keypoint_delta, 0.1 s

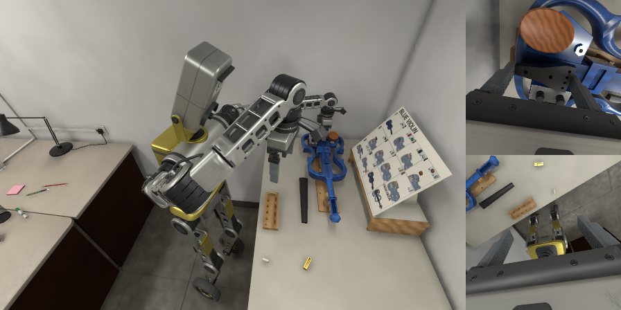R 95 436 448, 0 100 0, -47 0 -88, 110. L 439 806 1048, 0 100 1, -17 1 -99, 91. Base. Camera 931, -6 66 75, 100 9 0

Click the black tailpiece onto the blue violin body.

R500500500 L500502500501500510498500491 B500500500
